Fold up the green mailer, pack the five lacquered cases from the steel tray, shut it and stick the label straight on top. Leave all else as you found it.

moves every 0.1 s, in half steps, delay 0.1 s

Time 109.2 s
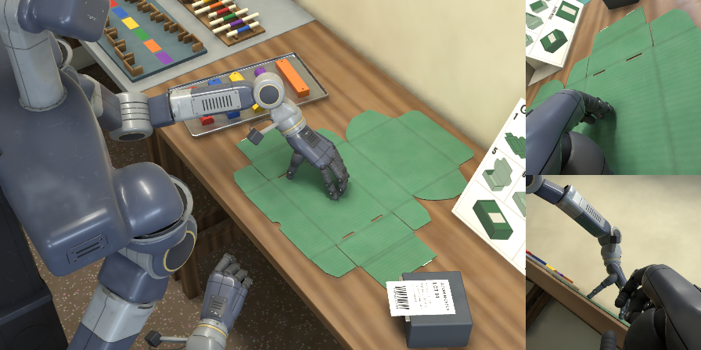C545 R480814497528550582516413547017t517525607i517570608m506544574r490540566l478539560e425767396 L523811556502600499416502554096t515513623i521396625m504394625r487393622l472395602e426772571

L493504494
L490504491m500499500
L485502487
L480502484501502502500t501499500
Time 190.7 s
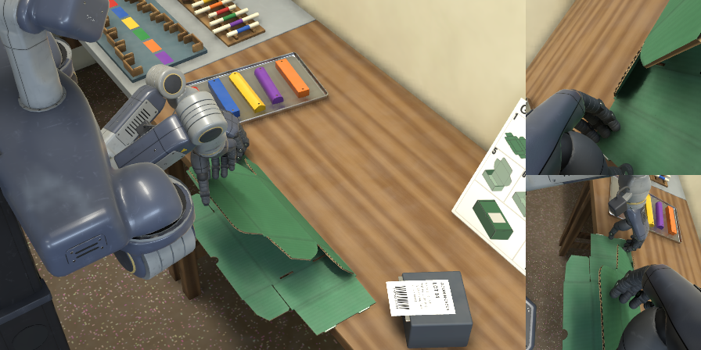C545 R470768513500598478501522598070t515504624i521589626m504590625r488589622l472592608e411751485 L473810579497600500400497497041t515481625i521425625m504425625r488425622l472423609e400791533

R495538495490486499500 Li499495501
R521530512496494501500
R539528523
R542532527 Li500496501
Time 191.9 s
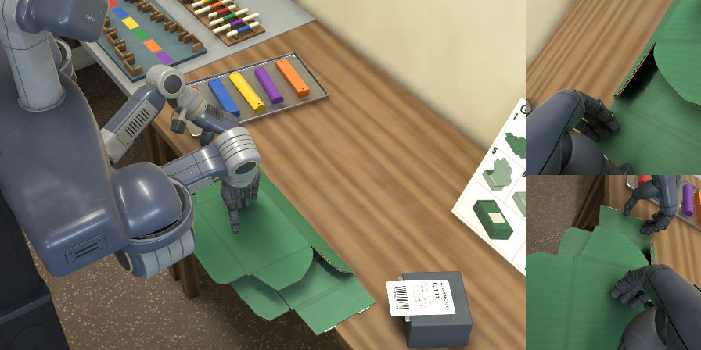C545 R482795520501597476493524597070t515504624i521588626m504590625r488589622l472592608e418760485 L473810579497600500400497497041t515481625i521425626m504425625r488425622l472423609e400791533

R526534511512502501500i500501500m499502501
R524526509508502500500r498503500
R519520505504502501500r498506501
Ri500499500m499505501r498508501 Li501499501
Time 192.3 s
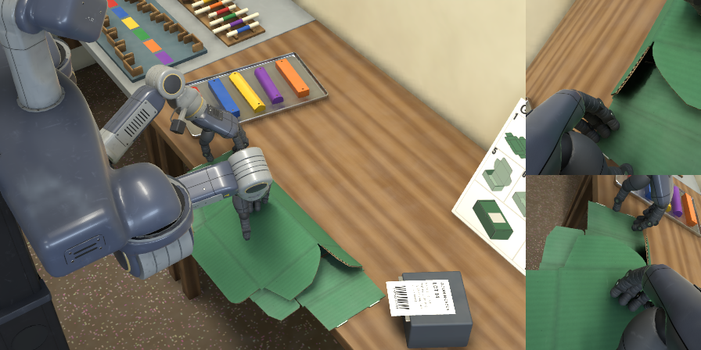C545 R488803524502599487494513599069t515504624i521590625m505586624r489584621l472592608e421762485 L473810579497600500400497497042t515481625i521423625m504425625r488425622l472423609e400791533

R506514500m499506502r498508501
R506514500496500501500m499507502r497510501 Li501500501
Rm499508502r497511501 Li501501501
Rm499508501r497511501
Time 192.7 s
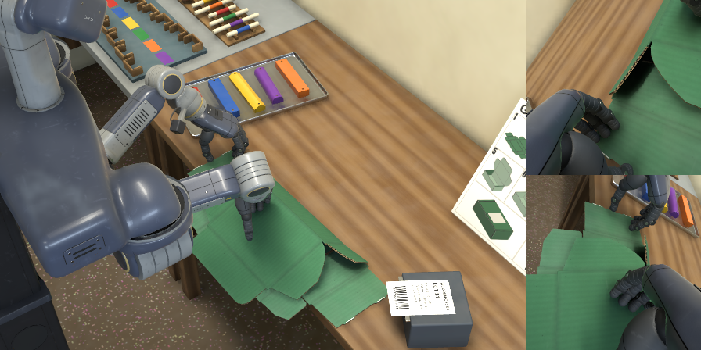C545 R488803524502599489494511599068t515504624i521589625m504586625r488585621l472592608e421762485 L473810579497600501400497497042t515481625i521423626m504425625r488425622l472423609e400791533

Rm499509501r497512501 Li501501500
Rm499509501r497513501 Li501502500
R504512501m499510501r497514501
hold
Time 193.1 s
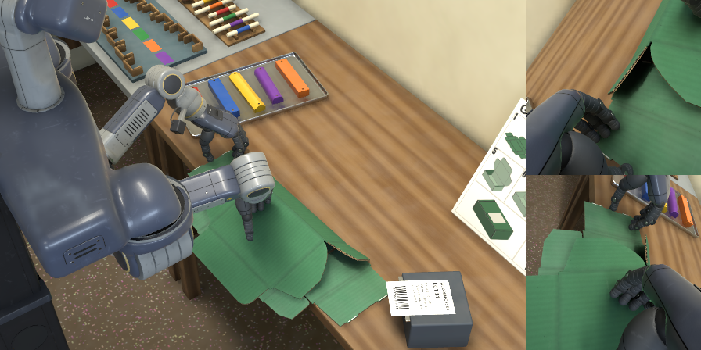C545 R489803524502599489494511599069t515504624i521589625m504588625r488587621l472592608e421763485 L473810579497600501400497496042t515481625i521423626m504425625r488425622l472423609e400791533

Rr497513500 Li500503500
hold
Rr497513500 Li501504500
Rm500508500 Li501504500
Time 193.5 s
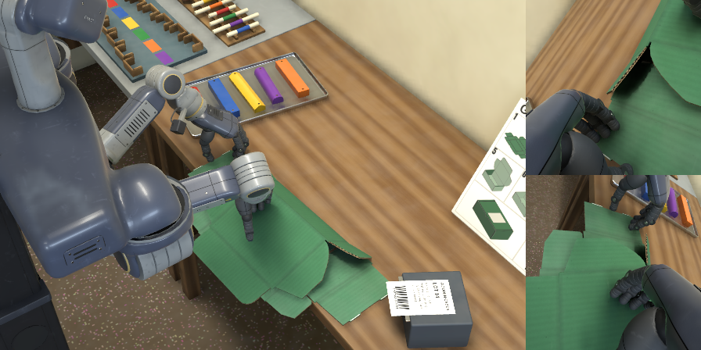C545 R488803524502599489494511599070t515504624i521589625m504589626r488588622l472592608e421763485 L473810579497600501400497496041t515481625i521424626m504425625r488425622l472423609e400791533

Rr497514499
Li501505500
hold
Rr497514499
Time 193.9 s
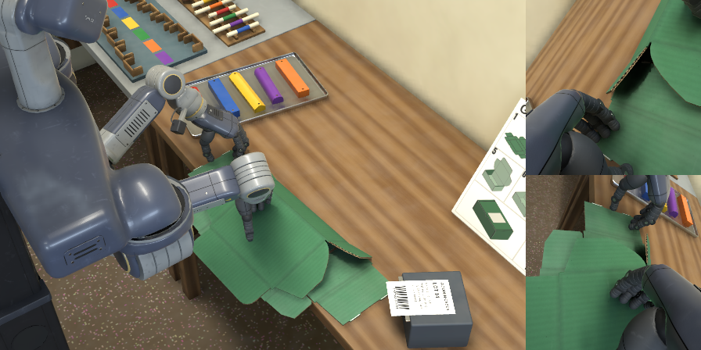C545 R489803523502599489494511599070t515504624i521589625m504590625r488589622l472592608e421763485 L473810579497600501400497496041t515481625i521424626m504425625r488425622l472423609e400791533

Li501505500
hold
Rr497515499 Li501506500
Rm500506500 Li501506499
hold
Rr496515499 Li501506499
hold
Rm499505501
Rm499504501r496516499
hold
Li500505500
hold
Rm500503501r496517498
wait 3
Rm499502501
Rr496517498
hold
hold
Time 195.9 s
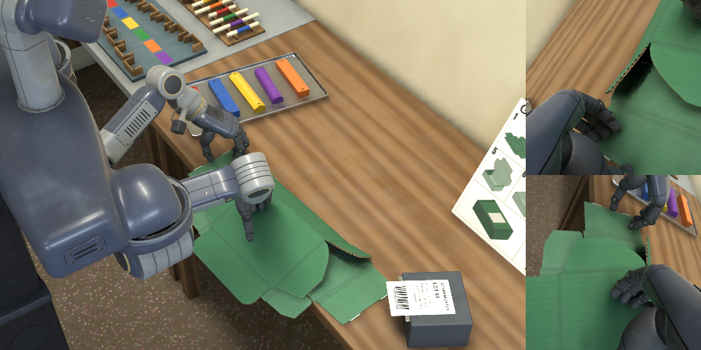C545 R489803523502599489494511599070t515504624i521589625m504591626r487589621l472592608e421763485 L473810579497600501400497497040t515481625i521426625m504425625r488425622l472423609e400791533

Rm500502500
Rm500501500
Li500504500
hold
hold
hold
Li500504499
Rm499500500
hold
hold
Rr497517499
hold
Rm500499500r497518499 Li500504500
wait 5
Rr496518499 Li501504501
hold
hold
Rr495518498 Li501503500
hold
hold
hold
Li500503499
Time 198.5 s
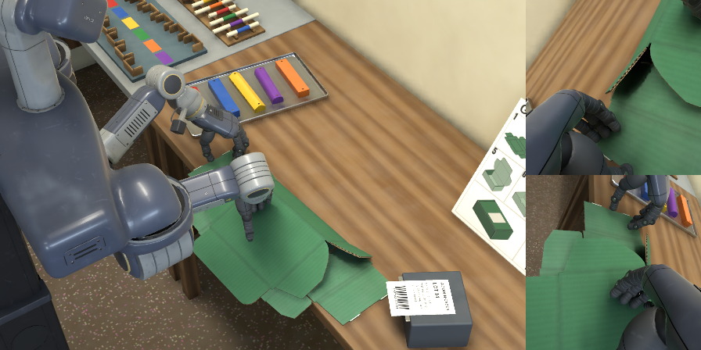C545 R489803523502599489494511599070t515504624i521589625m504589625r488590622l472592608e421763485 L473810579497600501400497497040t515481625i521426626m504425625r488425622l472423609e400791533

hold
hold
Rr495518498
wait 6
R506502500
R507492496
R507476496493500502500
R502464492491500502500
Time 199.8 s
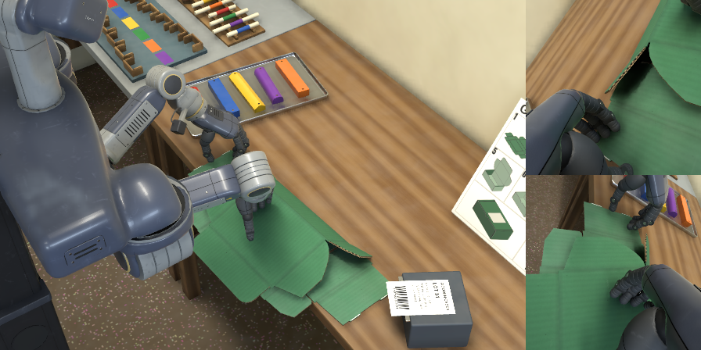C545 R489802523502599489494512599070t515504624i521589625m504589625r486597621l472592608e422762485 L473810579497600500400497497040t515481625i521426625m504425625r488425622l472423609e400791533

R487452486487498501500r499502499e500480516 Li500502501
R476446483485496500500r503491502e492478514
R475440485485496500500r504486502e496478515 Li500500501m501500501
R482438491487498501500r504486501e498474520
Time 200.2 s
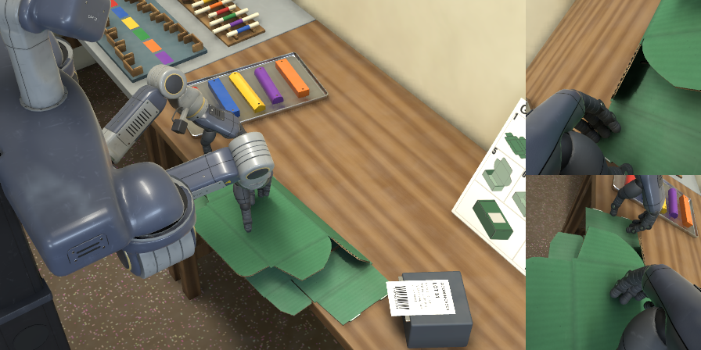C545 R487792520502598481493519598070t515504624i521589625m504589625r484604620l472592608e422759488 L474810579497600500400497497039t515481625i521428625m504425625r488425622l472423609e400791533

R491438495490500499500e495452532
R496440499492502500500e487430538
R496438499494504500500e485418537 Li500499501m499500500
R498438499496506501500e485416531
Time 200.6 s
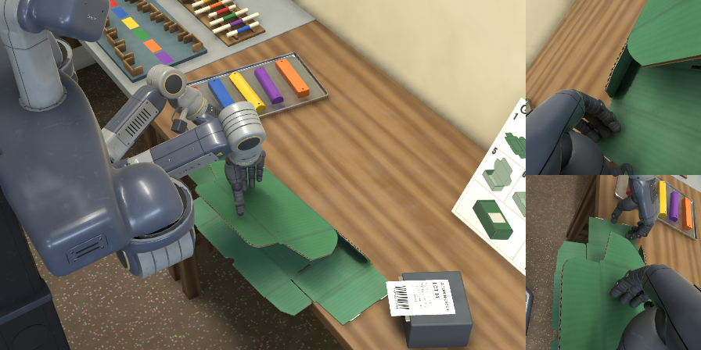C545 R485781519502597474492526596070t515504624i521589625m504589625r488591621l472592608e420749495 L474810579497600500400497497039t515481625i521427625m504426625r488425622l472423609e400791533

R501440502502510499500e488424521
R506444508509516498500e494444515 Li499499500
R513448514513518499500e503464513 Li499498500
R520454518513520499500e517486513
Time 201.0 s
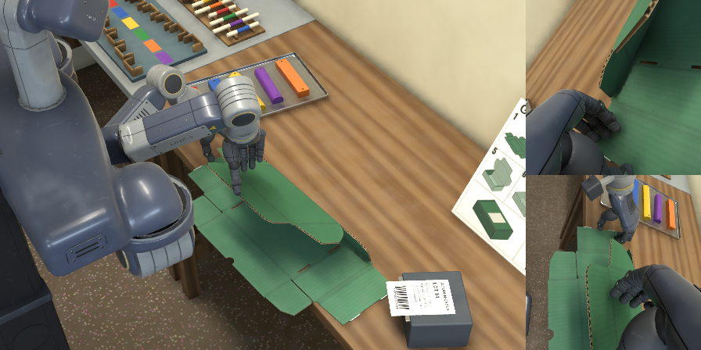C545 R485766520500597475500525597070t515504624i521589625m504589625r488590621l472592608e418733500 L473810579497600500400497497040t515481625i521427626m503426625r488425622l472423609e400791533

R521462521513520499500e521506512 Lm501500500
R523470523513520499500e516506509
R526476526513522497500e510498507
R528480527513522497500e511504505 Li500498500
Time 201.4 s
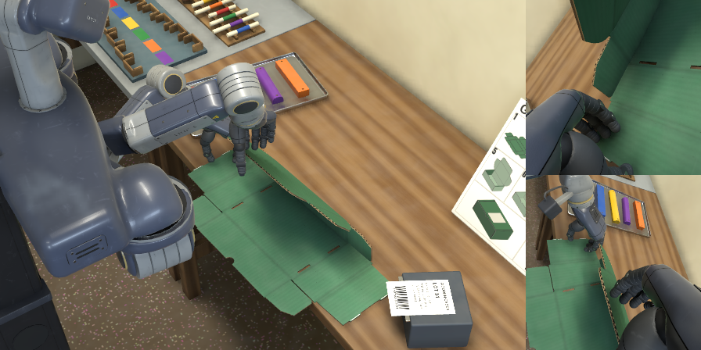C545 R490757525498599485515515598070t515504624i521589625m504589625r488590621l472592608e421732503 L473810579497600500400497497040t515481625i521427625m504426625r488425622l472423609e400791533

R526484526513520497500e513510506
R526490526511518497500e507504504
R521496521509514498500 Li500497501
R517496515505510497500
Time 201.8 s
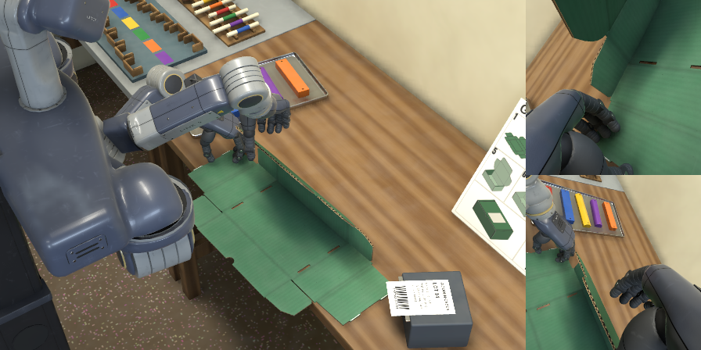C545 R496754531498600494531506595070t515504624i521589625m504589625r488590621l472592608e424733504 L473810579497600500400497497040t515481625i521426625m504426625r488425622l472423609e400791533

R509498507502506499500
R502500501 Lm499499501
hold
hold
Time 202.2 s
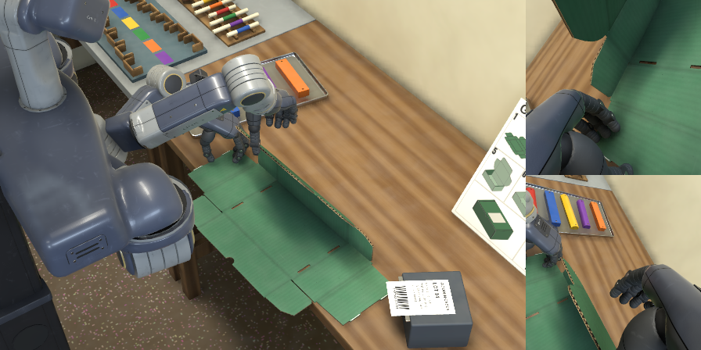C545 R498753533499600497535503593070t515504624i521589625m504589625r488590621l472592608e424732504 L473810579497600500400497497040t515481625i521426625m504426625r488425622l472423609e400791533

hold
hold
Li501496502
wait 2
Lm500499500
Li500496500m500500499
R501500498
Re517534499 Li500495500
Re537568496
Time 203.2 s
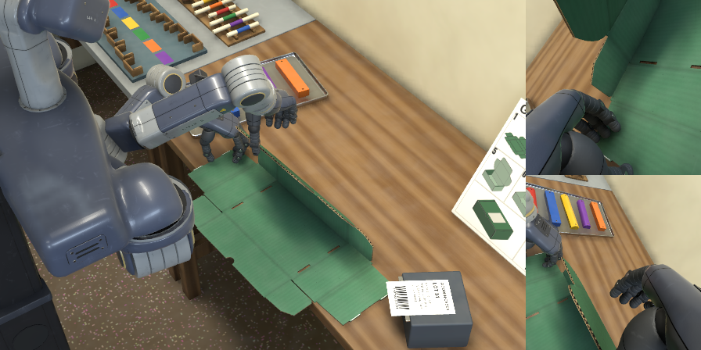C545 R498753533499600497535504593070t515504624i521589625m504589625r488590621l472592608e424733504 L473810579497600500400497497040t515481625i521426626m504425625r488425622l472423609e400791533

Re548576493
Re552570492
Re555564490
Re555560489 Li499495501
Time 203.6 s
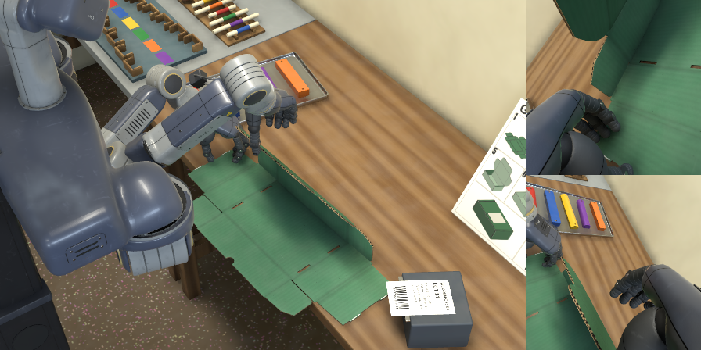C545 R498753533499600497535503593070t515504624i521589625m504589625r488590621l472592608e434748503 L473810579497600500400497497040t515481625i521426625m504425625r488425622l472423609e400791533

Re558554485
Re552542486
hold
Li500495501
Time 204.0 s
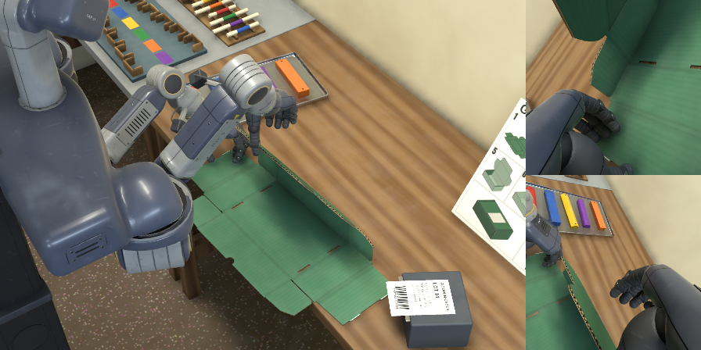C545 R498753533499600497535504593070t515504624i521589625m504589625r488590621l472592608e446759499 L473810579497600500400497497040t515481625i521426625m504425625r488425622l472423609e400791533

hold
hold
hold
R503486488e492482512
R508472477t500501500r500497500l500498501e478456525
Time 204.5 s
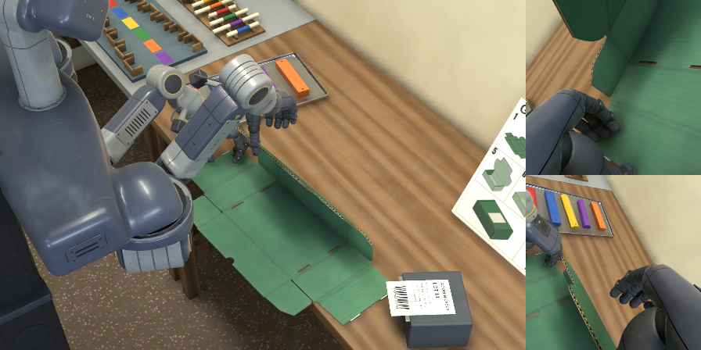C545 R498753533499600497535504593070t515504624i521589625m504589625r488590621l472592608e446759499 L473810579497600500400497497040t515481625i521426625m504425625r488425622l472423609e400791533

R514466466t500507500i500497500m501498500e472432534 Li500494501
R522466458500502500500t500504500m500497500r500497500l500496501e476424535
R536480448503508505500t500509500i500495500m500497500r500498500e498432531
R548494441508514508500t501519499i500489500m500494500r500496500l500497500e519442528
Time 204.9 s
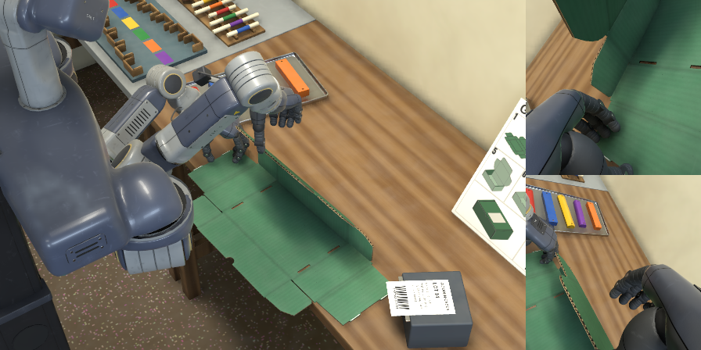C545 R501747527498600497536503593064t515509624i521587625m504588625r488588621l472589609e442746506 L473810579497600500400497497040t515481625i521426625m504425625r488425622l472423609e400791533

R562502436509518511500t500503500i500498500m500499500l500500499e533434530
R572502437507518510500t501510499i500494500m500495500r500496500l499500499e543416531
R576504438507518510500t499492500i500501500m500498500l499501499e555404526
R577506441507518512500t500496500i500498500m500496500r500496500l499505498e572404518
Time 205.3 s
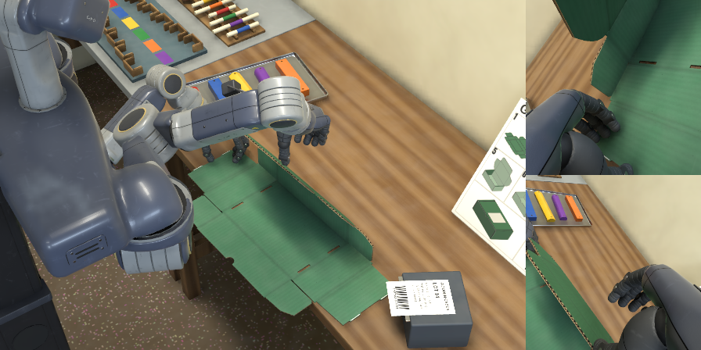C545 R511746515491600504545501589049t515519624i521581625m504584625r488584621l474583611e448731512 L473810579497600500400497497040t515481625i521426625m504425625r488425622l472423609e400791533

R574506444507518512500l499501499e576410509 Le499500498
R572508450507520510500t500500501i500498500m500496500r500496500l499506498e575420498
R565514460510518509500t500507500i500496500m500499500l499498498e569428490
R561518469510516509500t500503500m500497500r500497500l499505498e566440485
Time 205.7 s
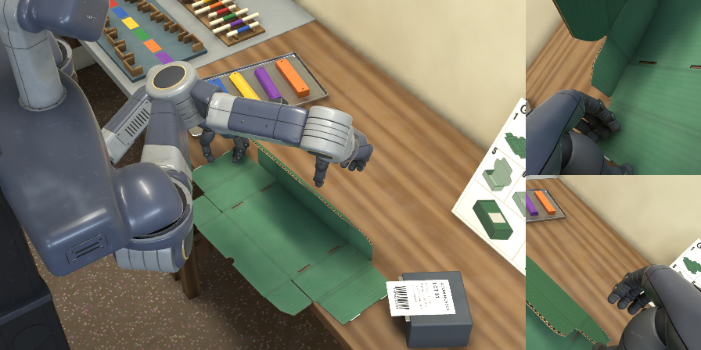C545 R527748503483598511557500582050t515515624i521579625m504580625r488580621l473581611e465711514 L473810579497600500400497497040t515481625i521426625m504425625r488425622l472423609e400791533

R557534476509516511500t500507499i500496500r500497500l500497498e567470484 Li501494501
R555554482509516511500t501516497i500491499m500493499r500496500l500495499e566504485
R551562487510514509500t500501500i500498500m500499500l500496500e562522486
R544560492510512507500t501509499i500493499m500496500r500496500l500495500e551526487
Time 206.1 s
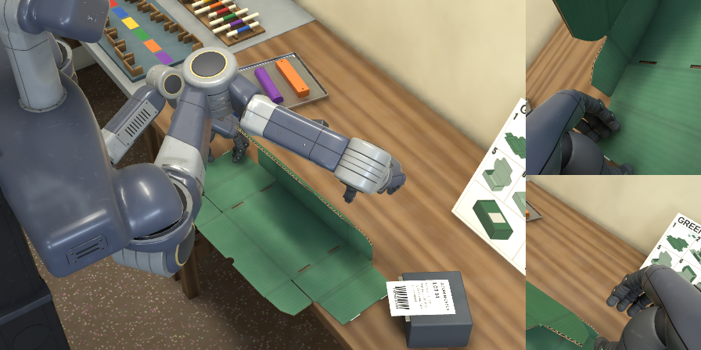C545 R540754497477595522567499574040t515521624i521575625m504577625r488577621l473581609e480704510 L473810579497600500400497497040t515481625i521426625m504425625r488425622l472423609e400791533

R531550494509510505500t499494501i500501500e539524488 Li500494501
R521538498505506504500t500503500i500497500m500498500e525518493
R510520501502504501500t499494501i500502500m500498500
hold
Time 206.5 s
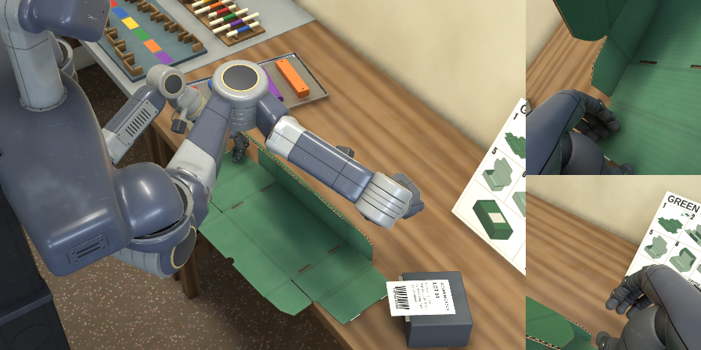C545 R549767496473591530573498569030t515526624i521570625m504572625r488572621l473575609e489709507 L473810579496600500400496497040t515481625i521426625m504425625r488425622l472423609e399791533

Ri500502500
R500498500500500500500
hold
R500502500t500503500i500497500m500497500r500497500l500497500
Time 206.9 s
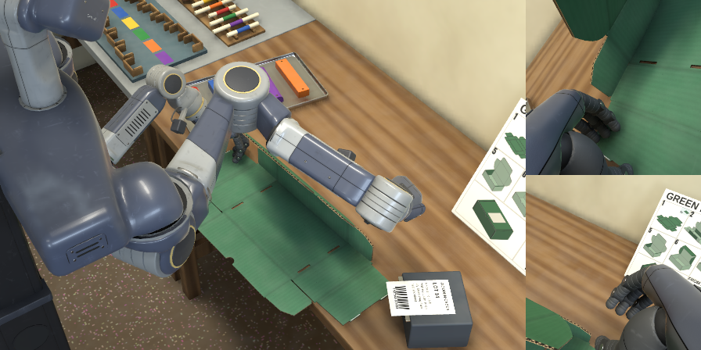C545 R550767496474591531573498568034t515522624i521571625m504571625r488572621l473574609e490709507 L473810579497600500400497497040t515481625i521426625m504425625r488425622l472423609e399791533

R499510502t501509499m500498500l500496500
R501518502501502502500t500503500i500498500m500498500l500498500
R503530505503504503500t501510498i500495499m500497499l500499500
R504540507505506504500t500497500i500500501m500499500 Li500493502
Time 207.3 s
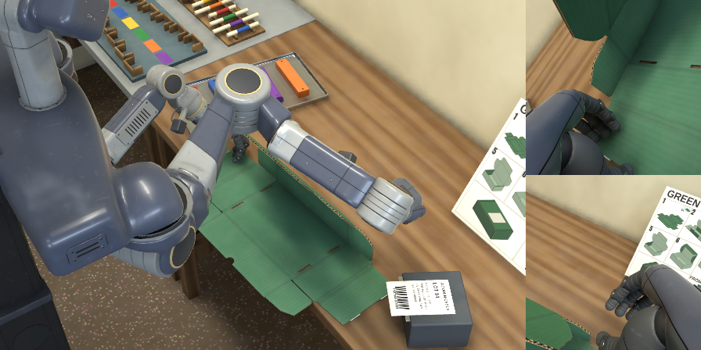C545 R550769496473591531574498567026t515528624i521568625m504569625r488569621l473571609e490710507 L473810579497600500400497497040t515481625i521426625m504425625r488425622l472423609e400791533

R506548508507506506500
R508552508507506506500i500502501e516520494
R508548508505506505500e514516494 Le497502503
R506542508503506503500e512516495 Li500493500
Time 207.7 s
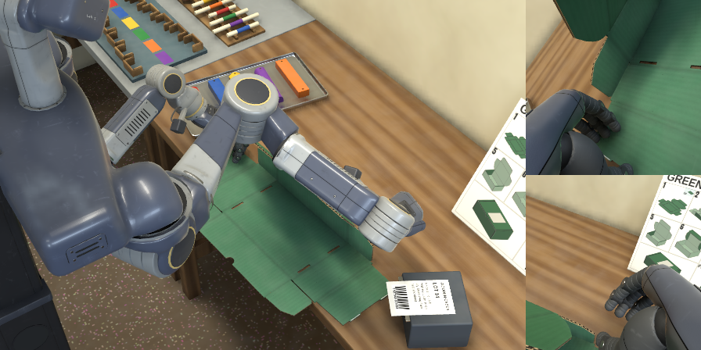C545 R551779498471588537577498564027t515526624i521568626m504568625r488569621l473571609e493715506 L473810579497600500400497497040t515481625i521426626m504425625r488425622l472423609e399790533

R503532505503504503500
R501522504
R501512502502502501500
hold
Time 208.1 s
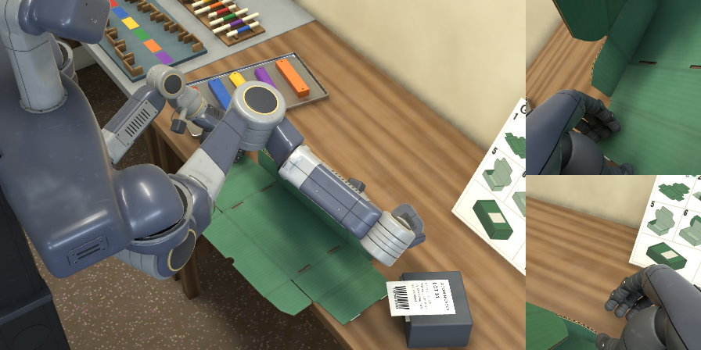C545 R552787500470587540578499562028t515525624i521568626m504568625r488569621l473571609e494718505 L473810579497600500400497497040t515481625i521426625m504425625r488425622l472423609e399792534

hold
hold
Li500493501
hold
R499498502
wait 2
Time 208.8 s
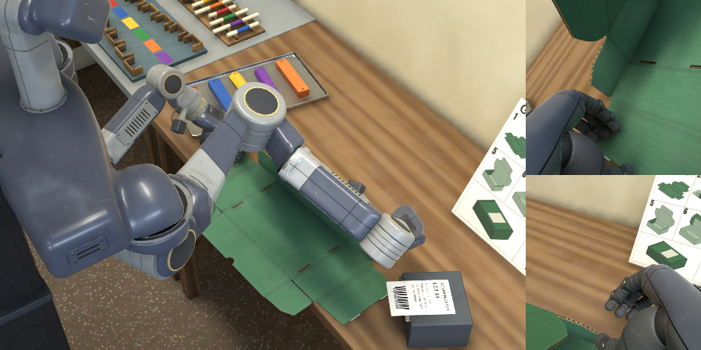C545 R552787500470586540579499561028t515525624i521568626m504568625r488569621l473571609e494718505 L473810579496600500400497497040t515481625i521426625m504425625r488425622l472423609e399791534

hold
Re493520502
Re482556503
Re475582501
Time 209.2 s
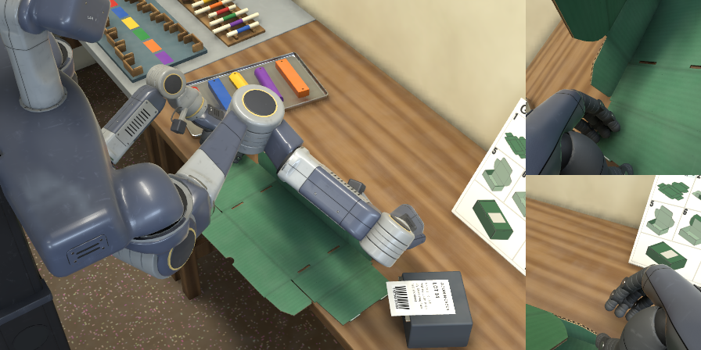C545 R553787500470587540579499561028t515525624i521568626m504568625r488569621l473571609e494720506 L473810579496600500400496497040t515481625i521426625m504425625r488425622l472423609e399791533

Re473592494
Re475590487
Re479588479
Re481586472 Li501492501
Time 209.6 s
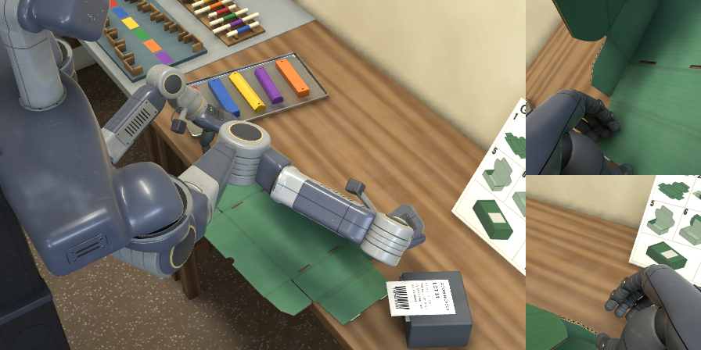C545 R552787500470587540579499562028t515525624i521568626m504568625r488569621l473571609e488738505 L473810579497600500400497497040t515481625i521426625m504425625r488425622l472423609e399791533

R501500498e483582464
Re487576459
Re488572453
Re489568449
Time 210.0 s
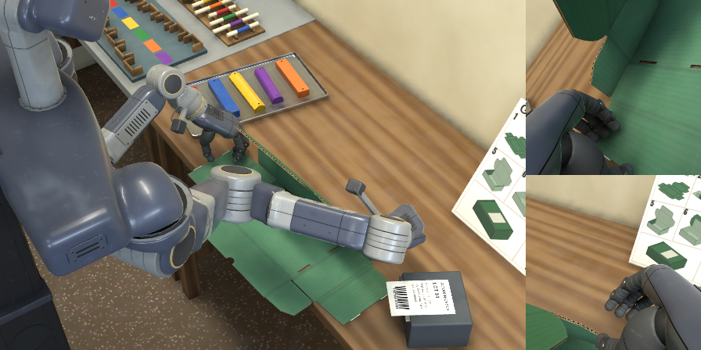C545 R553787500470587540579499562028t515525624i521568626m504568625r488569621l473571609e484756497 L473810579497600500400497497040t515481625i521426625m504425625r488425622l472423609e399791533

Re492564446
Re495558443
Re498552441
Re500546440 Li500492500
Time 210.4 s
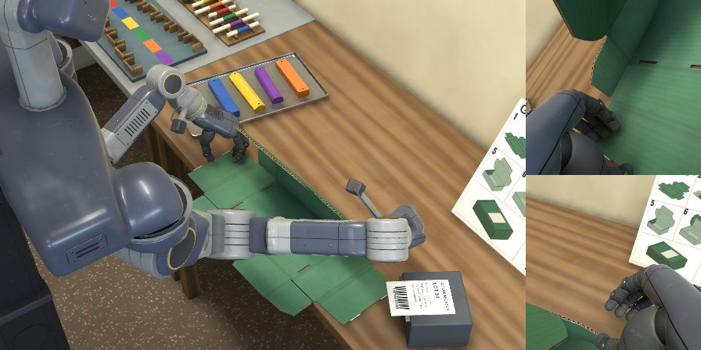C545 R553787500470587540579499562028t515525624i521568626m504568625r488569621l473571609e482770486 L473810579496600500400497497040t515481625i521426625m504425625r488425622l472423609e399791533

Re501542438
Re503536438
Re504530441 Li500493501
Re506524443 Lm501500501
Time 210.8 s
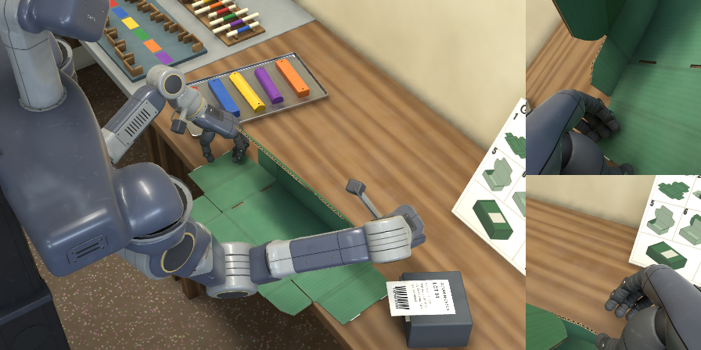C545 R553787500470587540579499562028t515525624i521568626m504568625r488569621l473571609e482779472 L473810579496600500400496497040t515481625i521425625m504425625r488425622l472423609e399791533

Re506520443
Re507516446
R498500499 Li500493502
hold
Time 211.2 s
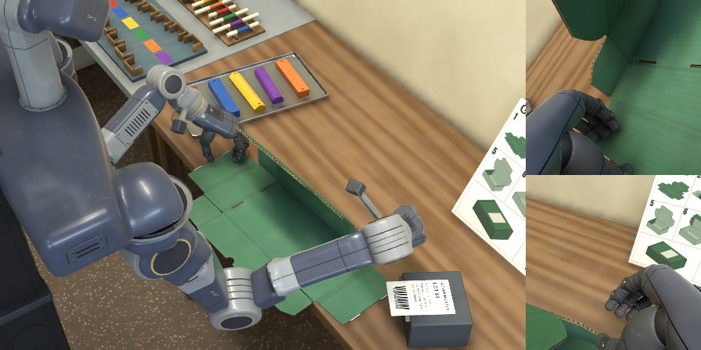C545 R553787500470587540579499561028t515525624i521568626m504568625r488569621l473571609e484784460 L473810579496600500400496497040t515481625i521425625m504426625r488425622l472423609e399791533

Re502502494
hold
hold
R496506505
